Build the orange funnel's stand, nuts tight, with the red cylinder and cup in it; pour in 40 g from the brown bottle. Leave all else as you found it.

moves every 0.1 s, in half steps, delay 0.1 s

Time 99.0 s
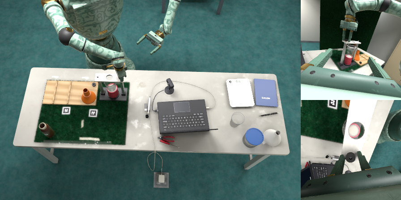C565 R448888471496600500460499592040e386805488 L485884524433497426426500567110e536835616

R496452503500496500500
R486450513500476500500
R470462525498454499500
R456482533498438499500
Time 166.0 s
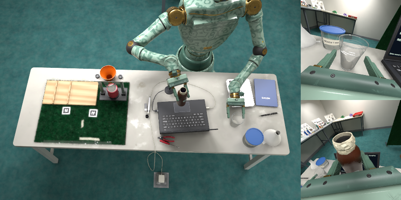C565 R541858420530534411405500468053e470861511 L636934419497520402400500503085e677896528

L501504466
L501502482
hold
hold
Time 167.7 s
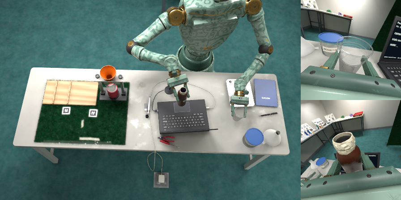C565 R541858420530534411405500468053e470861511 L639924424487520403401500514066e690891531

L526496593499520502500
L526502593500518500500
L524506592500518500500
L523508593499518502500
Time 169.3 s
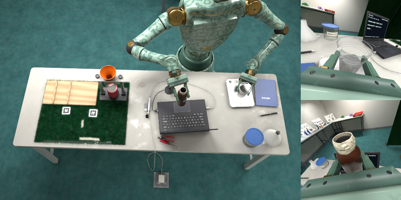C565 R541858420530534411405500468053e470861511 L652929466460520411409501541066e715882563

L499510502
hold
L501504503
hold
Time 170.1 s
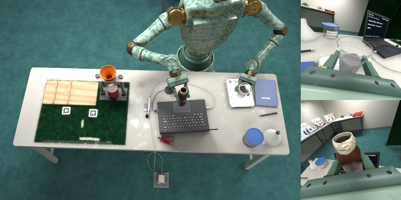C565 R543860421529535411405498469053e471863509 L651931466459520411409500541081e714882563

R601552520496506532500 L516490537
R610552525490502538500 L521486557
R613552527483496543500 L526482572497496501504
R615550528476490544500e593540474 L526480584495492502500
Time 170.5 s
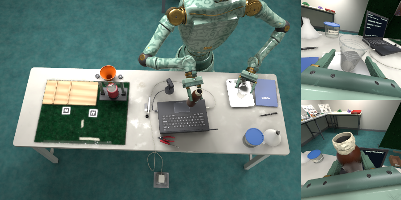C565 R567872425516537408409470472053e498880496 L656929475460520411409500541096e719876571

R615550528471484543500e580526481 L525480590491490504505
R613548527468478541500e566516484 L522480595488488505500
R613546527465472538500e554506485 L518480595486486504503
R609544527466468536500e547496483 L513484579488488505500
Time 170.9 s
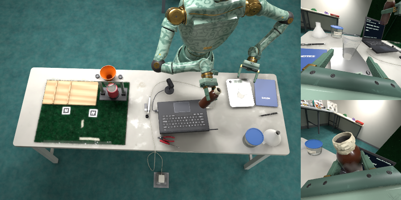C565 R593883431519520404428436473053e513884492 L661925495467514406406500533104e722868581

R606546527465466533500e543490481 L511488559491490504500
R604548526466462532500e541484480 L506492531
R604548526469458531500e542478478 L501498510
R602550527472456530500e545474477
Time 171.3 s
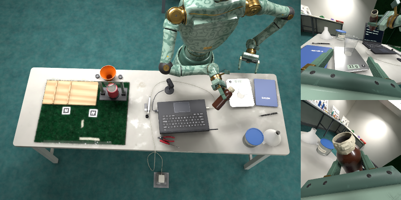C565 R617892436541502409454414478053e524881487 L663923506473508404404500527104e722867584

R600552526473456531500e551472478
R600556526475456532500e560470479
R596558524479456534500e564468483
R579550519485464531500e557472488
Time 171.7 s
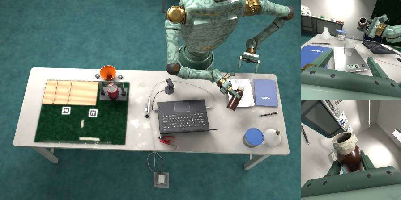C565 R640904442568497427482403487053e538876483 L663923506473508404404500527104e722867584

R556536515490474522500e543478492
R528520507495486513500
hold
R498500499502498501500
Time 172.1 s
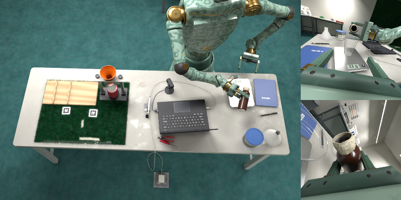C565 R650910444579503439498400492053e544873482 L663923506473508404404500527104e722867584

hold
hold
hold
hold
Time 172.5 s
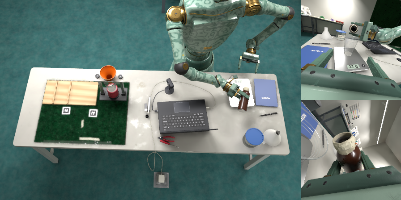C565 R650910444580503440498400491053e544872482 L663923506473508404404500527104e722867584

hold
hold
hold
R500498504486500504500
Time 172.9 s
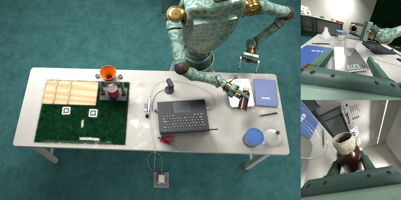C565 R650910444580504440498400491053e544872482 L663923506473508404404500527104e722867584

R501496510473502508500
R502494513468502507500
R500492512467500509500
R501484514461500512500
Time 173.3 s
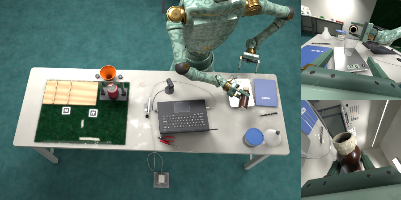C565 R650910446579496439503401510053e545874483 L663923506473508404404500527104e722867584

R503478515461500512500
R501494503496500500500e504494497
R497512489528500491500e498496499
R500500500500500500500
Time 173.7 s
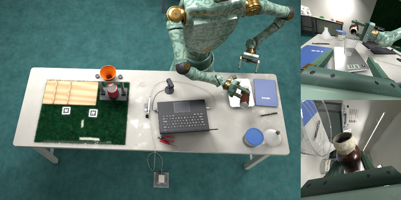C565 R651908447580492440507403522053e546873483 L663923506473508404404500527104e722867584

R503480515464500512500
R502494508489500503500
R498516492525500491500
R498500499500500500500
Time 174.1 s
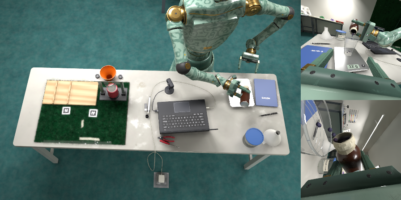C565 R651908448580491441508404526053e546874484 L663923506473508404404500527104e722867584

R503476515462500511500e509488496
R502490505486500504500
R497514489525500491500
R498500499503500499500
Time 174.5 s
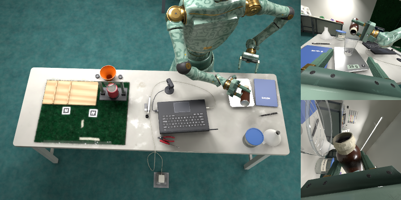C565 R651906449580488442511407534053e547873483 L663923506473508404404500527104e722867584

R503478515466500511500
R502492505489500503500
R497514489525500491500
R498502499503500499500e503498499
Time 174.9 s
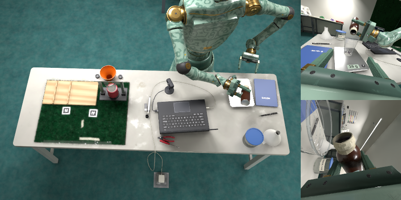C565 R651906449580487442512408537053e547873483 L663923506473508404404500527104e722867584

R503480515466500511500e509488496
R502492505489500503500e504496497
R495516488531500490500e495506502
R494516485531500490500
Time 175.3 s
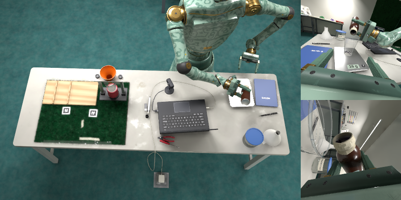C565 R651906449580487442512407536053e547873483 L663923506473508404404500527104e722867584

R498504495512500495500
R499500502503500499500
hold
hold
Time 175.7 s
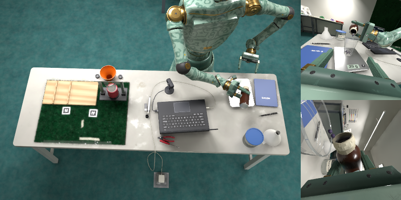C565 R651908448580491441508404526053e546873483 L663923506473508404404500527104e722867584

hold
hold
hold
hold
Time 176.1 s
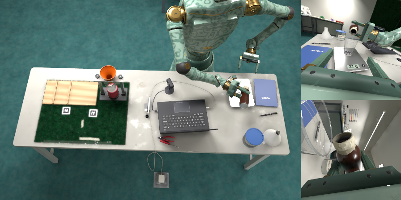C565 R651908448580491441508404526053e546873483 L663923506473508404404500527104e722867584

hold
hold
hold
R505482512473500508500
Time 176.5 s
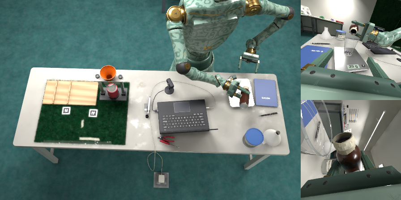C565 R651908448580491441508404526053e546873483 L663923506473508404404500527104e722867584

R507472520455500514500
R502492505489500503500
R495514488527500492500
R497502498504500497500e501498498
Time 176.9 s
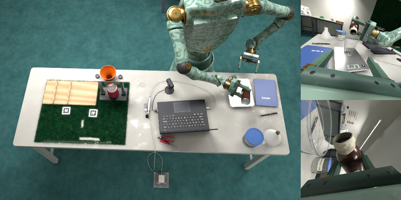C565 R651906449580487442512408537053e546873483 L663923506473508404404500527104e722867584

R503482515470500508500
R503494504494500503500
R495512488527500492500
R497502498504500497500
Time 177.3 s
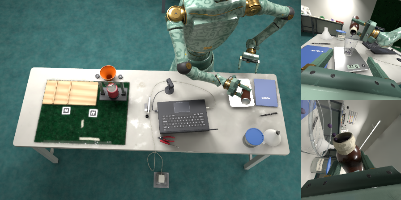C565 R651905449581487442512408538053e547873483 L663923506473508404404500527104e722867584

R504482514470500508500
R503494504495500502500e505496498
R497514489528500491500e498500499
R498502499503500499500
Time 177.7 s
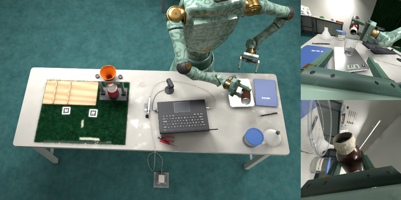C565 R651905449581486442512408538053e547873483 L663923506473508404404500527104e722867584

R502482513469500510500
R500494504494500503500
R497514489528500491500
R499502497504500497500
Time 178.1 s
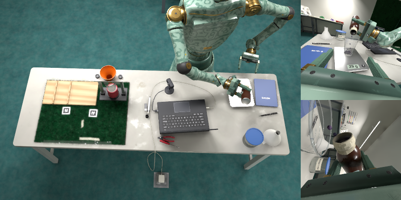C565 R651904450581485443514411543053e547872483 L663923506473508404404500527104e722867584

R504482514470502508500
R502494505495500502500e504494497
R495516488531500490500e496498500
R493516484530500492500
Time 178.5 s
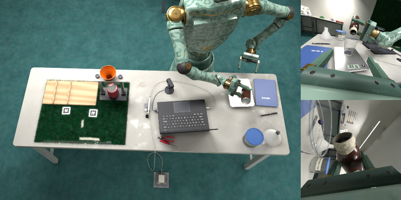C565 R651905450581486442512409540053e547873483 L663923506473508404404500527104e722867584

hold
hold
hold
hold
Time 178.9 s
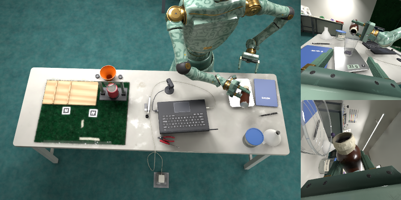C565 R651907448580489441510405531053e547872483 L663923506473508404404500527104e722867584

hold
hold
hold
hold
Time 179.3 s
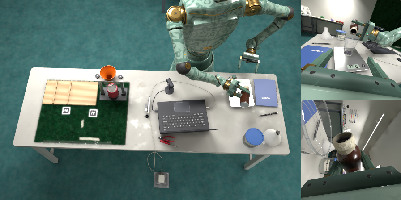C565 R651907448580489441510405531053e547872483 L663923506473508404404500527104e722867584

hold
R504484514473500508500
R506474522455500514500
R502492505490500501500
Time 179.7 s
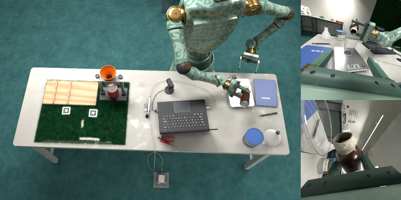C565 R651904450581485443514411543053e547872483 L663923506473508404404500527104e722867584

R496514486528500491500
R497504496505500498500
R503482515470500508500e508490498
R502494505492500502500e505494498
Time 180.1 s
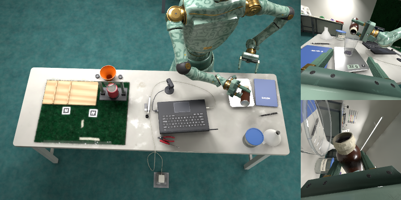C565 R651905449581486442513409540053e547873483 L663923506473508404404500527104e722867584

R497514489527500492500
R498502499505500498500
R501482514470500508500
R500494504493500501500
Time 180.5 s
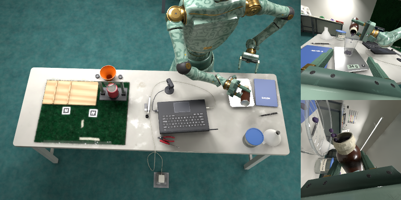C565 R651904450581485443514412544053e547872483 L663923506473508404404500527104e722867584

R496516486531500490500e497502501
R495516484531500490500
hold
R499500502502500501500
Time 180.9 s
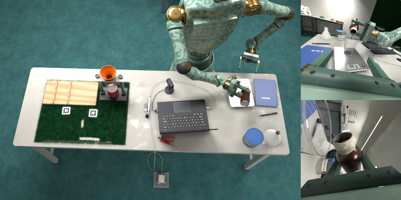C565 R651906448580488442510406533053e547873483 L663923506473508404404500527104e722867584

R499498502
hold
hold
hold
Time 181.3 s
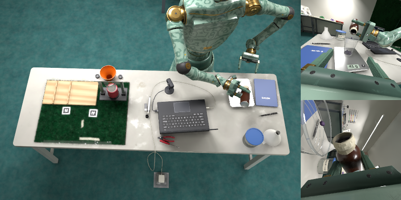C565 R651906449580488442511406533053e547872483 L663923506473508404404500527104e722867584

hold
hold
hold
hold
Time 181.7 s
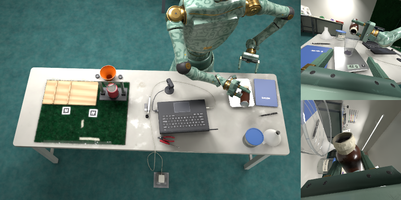C565 R651906449580488442511406533053e547872483 L663923506473508404404500527104e722867584

hold
hold
R502486513475500507500
R506476522456500512500
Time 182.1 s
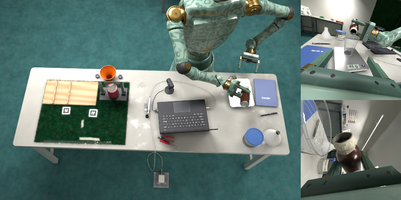C565 R651906449580488442511407535053e547872483 L663923506473508404404500527104e722867584

R502494505492500502500
R496514486528500491500
R497502496504500497500
R503482515470500508500e509490496
